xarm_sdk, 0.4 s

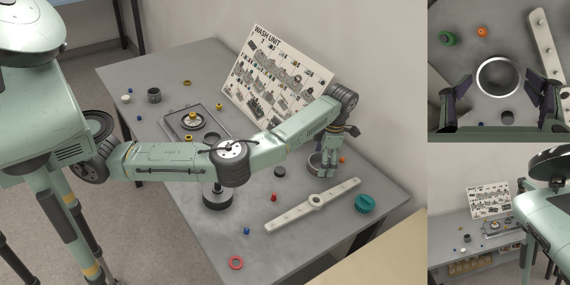R 855 -223 34, 0 0 -100, -51 -86 0, 100. Base. Camera 189 -690 824, 36 63 -69, 87 -50 0
arm.set_servo_cartesian([855.3, -222.6, 34.0, 180.0, -0.1, -30.9])
arm.set_gripper_position(708)
base.move(0.0, 0.0, 0.0)

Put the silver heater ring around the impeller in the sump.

arm.set_servo_cartesian([855.1, -222.9, 31.8, 180.0, -0.2, -30.9])
arm.set_gripper_position(531)
base.move(-0.2, 0.1, 0.0)
